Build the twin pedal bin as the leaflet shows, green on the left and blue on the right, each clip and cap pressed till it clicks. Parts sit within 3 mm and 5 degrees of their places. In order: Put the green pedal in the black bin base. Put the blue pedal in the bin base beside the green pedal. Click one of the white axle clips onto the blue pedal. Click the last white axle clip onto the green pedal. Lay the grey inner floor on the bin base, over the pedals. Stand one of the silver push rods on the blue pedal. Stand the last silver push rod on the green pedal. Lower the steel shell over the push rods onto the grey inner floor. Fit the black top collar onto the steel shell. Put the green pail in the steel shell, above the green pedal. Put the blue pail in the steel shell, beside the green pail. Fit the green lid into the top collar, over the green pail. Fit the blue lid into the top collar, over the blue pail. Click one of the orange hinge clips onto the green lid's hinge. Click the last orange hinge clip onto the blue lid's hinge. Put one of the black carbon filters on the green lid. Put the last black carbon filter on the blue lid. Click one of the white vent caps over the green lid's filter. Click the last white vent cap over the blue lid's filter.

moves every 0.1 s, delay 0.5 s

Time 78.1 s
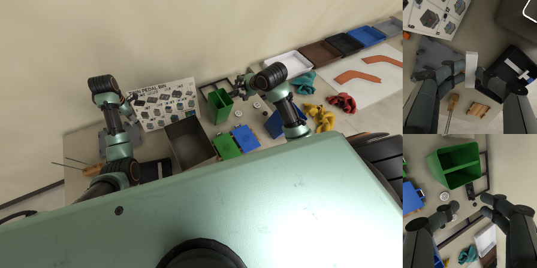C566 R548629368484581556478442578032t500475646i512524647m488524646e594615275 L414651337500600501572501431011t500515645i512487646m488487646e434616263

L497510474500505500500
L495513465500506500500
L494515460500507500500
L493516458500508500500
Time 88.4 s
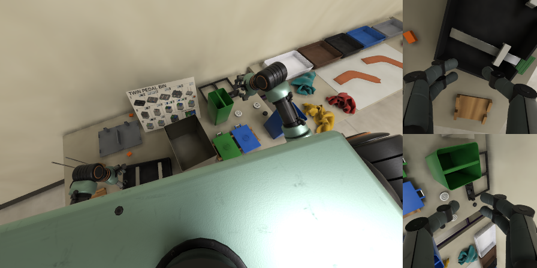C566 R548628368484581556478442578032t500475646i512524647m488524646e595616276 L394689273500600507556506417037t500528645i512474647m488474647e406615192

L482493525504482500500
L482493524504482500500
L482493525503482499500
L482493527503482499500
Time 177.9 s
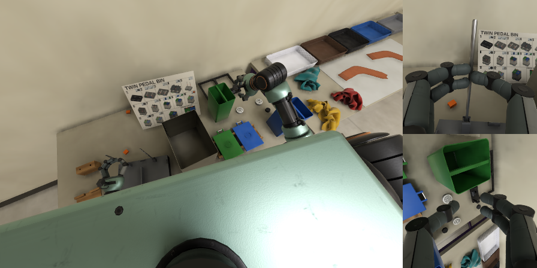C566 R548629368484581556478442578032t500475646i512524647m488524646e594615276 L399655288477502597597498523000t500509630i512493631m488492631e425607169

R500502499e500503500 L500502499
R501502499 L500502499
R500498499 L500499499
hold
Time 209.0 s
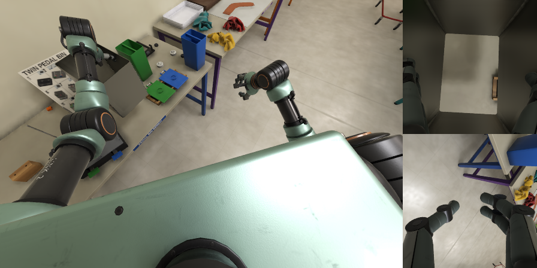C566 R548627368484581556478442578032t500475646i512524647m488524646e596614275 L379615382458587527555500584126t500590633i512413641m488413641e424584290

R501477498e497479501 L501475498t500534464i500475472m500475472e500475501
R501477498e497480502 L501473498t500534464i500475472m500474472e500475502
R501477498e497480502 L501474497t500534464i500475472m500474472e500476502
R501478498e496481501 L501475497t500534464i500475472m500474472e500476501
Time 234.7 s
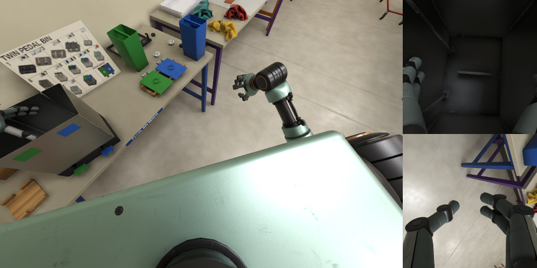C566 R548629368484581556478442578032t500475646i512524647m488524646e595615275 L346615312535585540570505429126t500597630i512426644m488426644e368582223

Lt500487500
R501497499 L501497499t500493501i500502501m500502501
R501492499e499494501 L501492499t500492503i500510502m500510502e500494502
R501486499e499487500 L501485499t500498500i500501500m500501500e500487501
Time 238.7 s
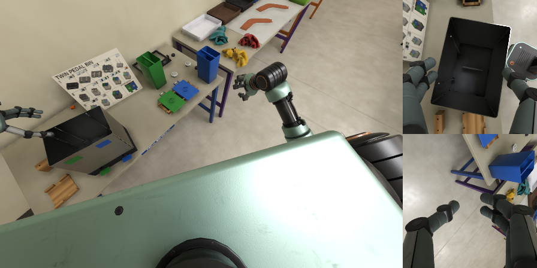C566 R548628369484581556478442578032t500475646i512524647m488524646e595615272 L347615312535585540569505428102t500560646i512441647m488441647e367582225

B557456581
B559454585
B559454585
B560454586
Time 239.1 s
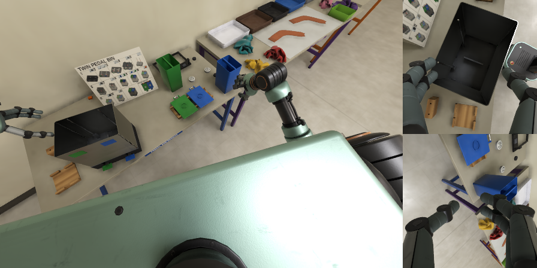C566 R548628369484581556478442578032t500475646i512524647m488524646e595616271 L346615312535585540569505428102t500560646i512441647m488441647e367582225

B561453587
B560454586
B558455584
B556456581
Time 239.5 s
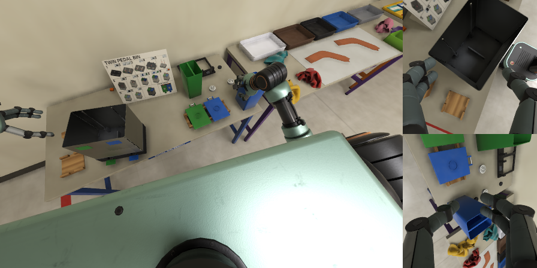C566 R548629368484581556478442578032t500475646i512524647m488524646e594616269 L346615312535585540569505428102t500560646i512441647m488441647e366582225

B555457579
B553459576
B549462571
B545464566
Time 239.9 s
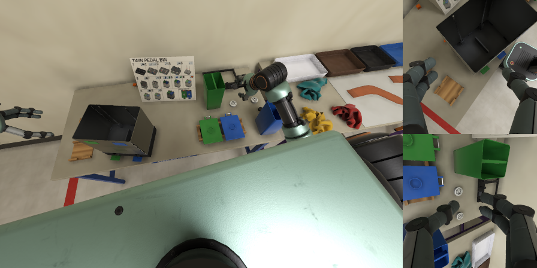C566 R548629368484581556478442578032t500475646i512524647m488524646e594615269 L346615312535585540569505428102t500560646i512441647m488441647e366582224

B540467559
B537469555
B531474546
B527478540
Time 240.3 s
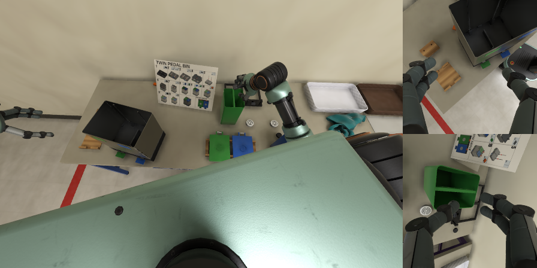C566 R548629368484581556478442578032t500475646i512524647m488524646e595615275 L346615312535585540569505428102t500560646i512441647m488441647e368582223

B521482531
B516486524
B511490517
B505496508
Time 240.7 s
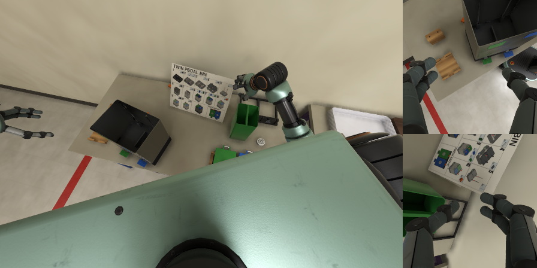C566 R548629368484581556478442578032t500475646i512524647m488524646e595615275 L346615311535585540569505428102t500560646i512441647m488441647e368581223

hold
hold
hold
hold
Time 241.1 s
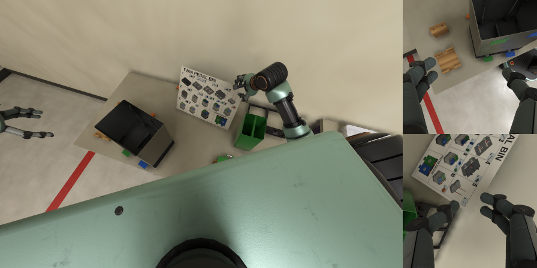C566 R548629368484582556478442578032t500475646i512524647m488524646e595615274 L347615311535585539569505428102t500560646i512441647m488441647e368581222

hold
hold
hold
hold
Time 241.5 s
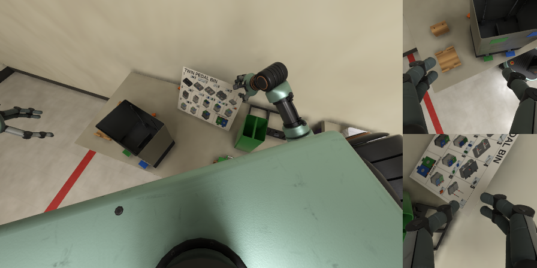C566 R548628368484581556478442578032t500475646i512524647m488524646e596615276 L347615312535585540569505428102t500560646i512441647m488441647e369582224

R504500498500503501500t500499500i500501500m500502500
R509501499499506502500t500496500i500504500m500504500
R515503499497510503500
R520505499496514504500
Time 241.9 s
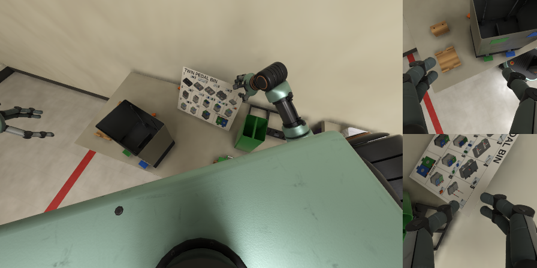C566 R548629368484581556478442578032t500475646i512524647m488524646e595615275 L347615312535585539569505428102t500560646i512441647m488441647e368582223

R523506499496517504500
R523505499496517504500
R524505499496518504500
R523505498496517505500 L501499499
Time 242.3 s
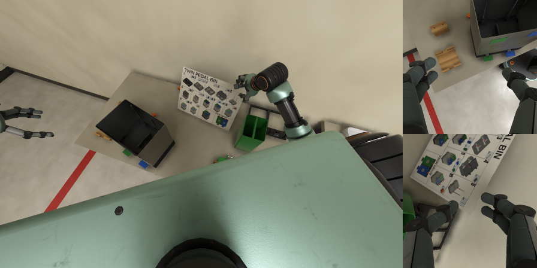C566 R550629368486582556483442580036t500473646i512526647m488526647e597615275 L347615312535585540569505428102t500560646i512441647m488441647e369582223

R523505498496517505500
R524505498496517504500
R524505498496517504500
R525505498496518505500
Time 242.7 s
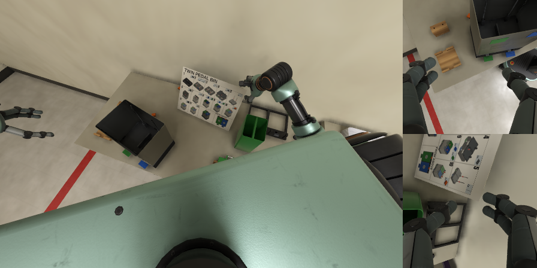C566 R559631368494585553506447585039t500471646i512528647m488528647e603610275 L347615312535585540569505428102t500560646i512441647m488441647e368582223

R524505498496518505500
R524505499496517504500
R524505500495517504500
R523505500495518505500
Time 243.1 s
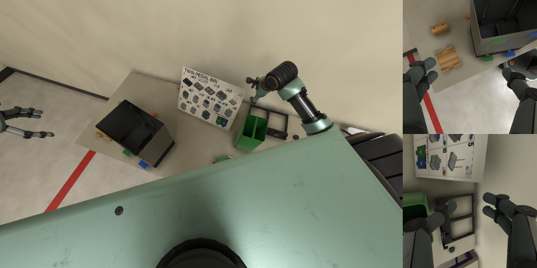C566 R568634367501587549530453583039t500471646i512528647m488528647e610604276 L347615312535585540569505428102t500560646i512441647m488441647e368582223

R523505499496518505500
R523505498496517504500
R523505498496517504500
R524505498496517505500
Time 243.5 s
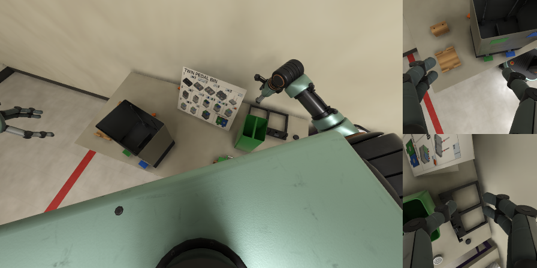C566 R578637367507590542553461575039t500471646i512528647m488528647e615598276 L347615312535585540569505428102t500560646i512441647m488441647e368582224

R524506498496518505500
R523507498496517504500
R522509499496517504500
R523510499496517504500
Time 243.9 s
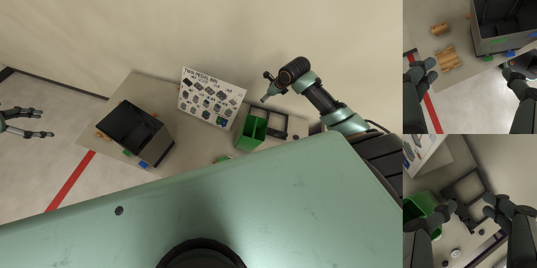C566 R589640366511594533575471559039t500471646i512528647m488528647e619592278 L347615312535585540569505428102t500560646i512441647m488441647e368582223

R522513498496518505500
R522516498496518505500
R521520498496517504500
R520523498496517504500
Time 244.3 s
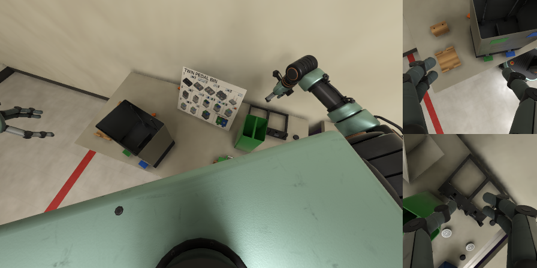C566 R597642366512596526588478543039t500471646i512528647m488528647e621589278 L347615312535585540569505428102t500560646i512441647m488441647e368582223

R519529498496518504500
R517534499496517504500
R513541498496516504500
R510547498497515504500
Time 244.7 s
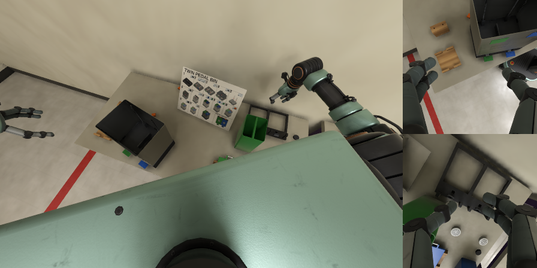C566 R606649366510598517597487520039t500471646i512528647m488528647e620589279 L347615312535585540569505428102t500560646i512441647m488441647e368582223

R508551498497515503500
R507550498497514503500
R504543497498511502500
R503537497499509502500
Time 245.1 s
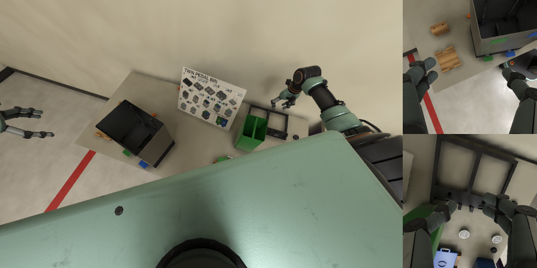C566 R613662365507599508600493496039t500471646i512528647m488528647e615595281 L347615312535585540569505428102t500560646i512441647m488441647e368582223

R503526497499507501500
R502516498499504501500
R502507498500502500500
R500502499
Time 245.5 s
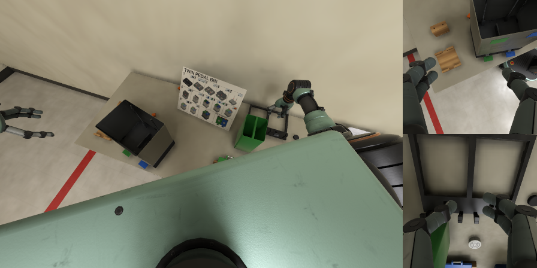C566 R616682364502600502597498476039t500471646i512528647m488528647e604603287 L347615312535585540569505428102t500560646i512441647m488441647e368582223

R501499499
hold
hold
hold
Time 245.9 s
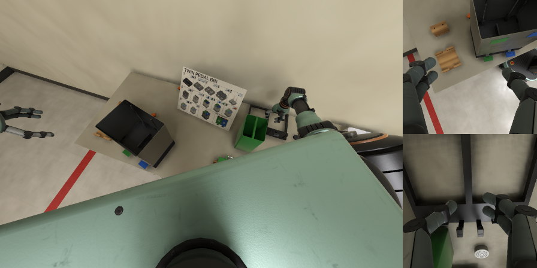C566 R616693363500600500595500467039t500471646i512528647m488528647e597605293 L347615312535585540569505428102t500560646i512441647m488441647e368582223

R500501498
R499503498
R497505497
R497505498
R498505498
R499503499
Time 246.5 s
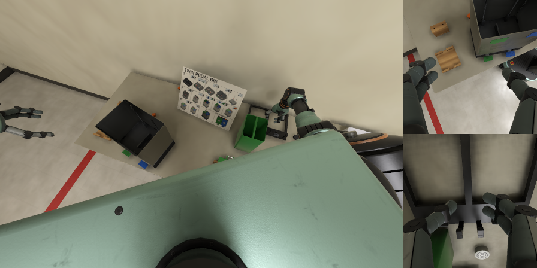C566 R617693364501600500594499467039t500471646i512528647m488528647e597605292 L347615312535585540569505428102t500560646i512441647m488441647e368582223

hold
hold
hold
R500502498 L501501498
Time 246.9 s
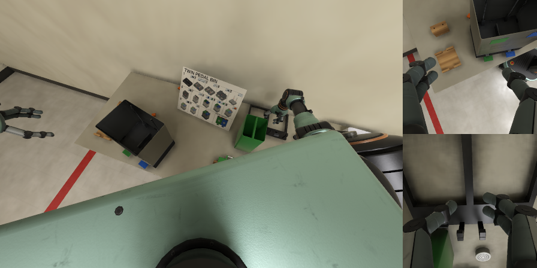C566 R616695363501600500594499467039t500471646i512528647m488528647e597606292 L347615312535585540569505428102t500560646i512441647m488441647e368582223

R500508499e499509501 L501508498e501510502
R500517499e499518501 L501517499e501519502
R500523499e499523502 L501523499e501525502
R500524499e498522503 L500523499e501524502
R500519500e499521501 L500520499e500522502
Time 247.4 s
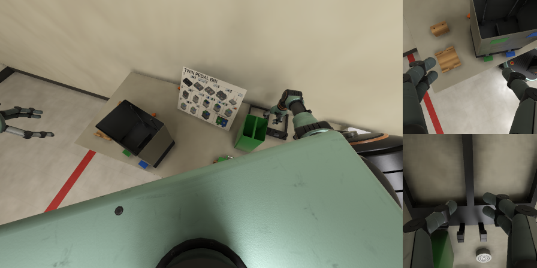C566 R615696363501600500594499467039t500471646i512528647m488528647e596606293 L347615312535585540569505428102t500560646i512441647m488441647e368582223

R500513499e501518499 L501514498e500518502
L501505498
hold
hold
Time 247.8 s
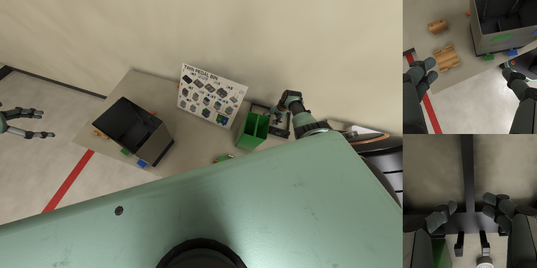C566 R615697363501600500594499467039t500471646i512528647m488528647e595605293 L347616312535585540569505428102t500560646i512441647m488441647e368581223

hold
R500500499
Rt500506500i500495500m500495500
hold
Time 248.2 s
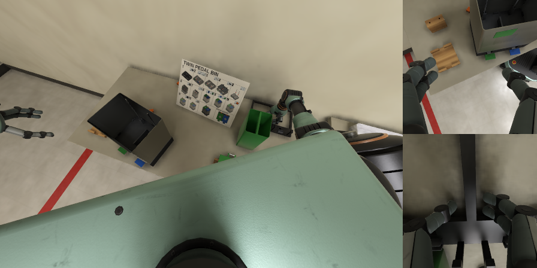C566 R615696363501600500594499467039t500471646i512528647m488528647e596606292 L347615312535585540569505428102t500560646i512441647m488441647e368581223

Rt500506500i500495500m500495500
Rt500506500i500495500m500495500
Rt500506500i500495500m500495500
Rt500506500i500495500m500495500
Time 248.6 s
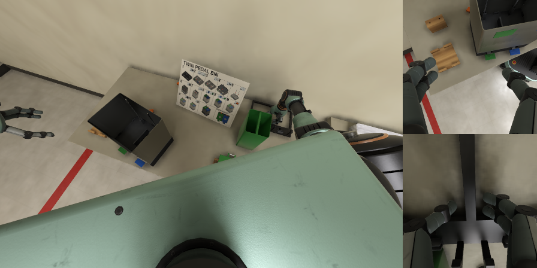C566 R615696363501600500594499467039t500471646i512528647m488528647e596606293 L347615312535585540569505428102t500560646i512441647m488441647e368582223

Rt500506500i500495500m500495500
Rt500506500i500495500m500495500
Rt500506500i500495500m500495500
Rt500502499i500499500m500499500
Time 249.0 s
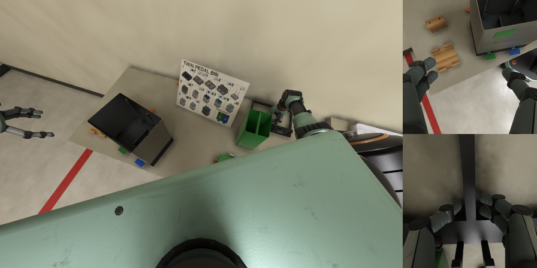C566 R615696363501600500594499467024t500479646i512521647m488521647e596606293 L347615312535585540569505428102t500560646i512441647m488441647e368582223

Rt500508496i500494498m500494498
Rt500517492i500487495m500487495
Rt500524487i500482492m500482492
Rt500523488
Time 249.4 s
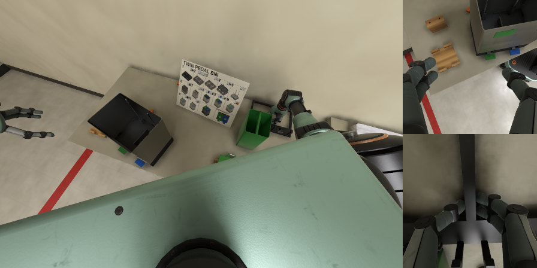C566 R615696363501600500594499467013t500486646i512516647m488516647e596606293 L347615312535585540569505428102t500560646i512441647m488441647e368582223

Rt500523488i500482492m500482492
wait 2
R500498499 L500498499
R500493499e499494502 L500493499e501496502
R501486499e499486502 L501486499e501488502
R501478499e499479502 L501479498e500481501
R500472499e501477500 L501474498e500478502
R500469499e503476498 L500470498e500476503
R500473499e501477500 L500473498e500478503
R501476499e500478501 L501476499e500479502
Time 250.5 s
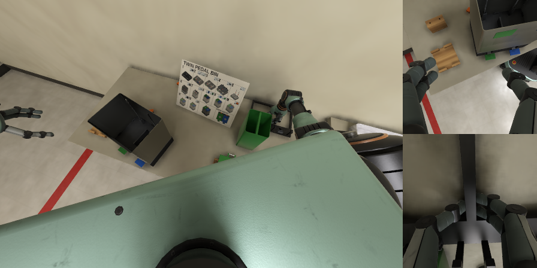C566 R615696363501600500594499467010t500488645i512515646m488515646e596606292 L347615312535585539569505428102t500560646i512441647m488441647e368582223

R500477499e499478502 L501478499e501480502
R500477499e499478502 L501478499e501480502
R500478499e499478502 L501479498e501480502
R500478499e499479502 L501479498e501481502
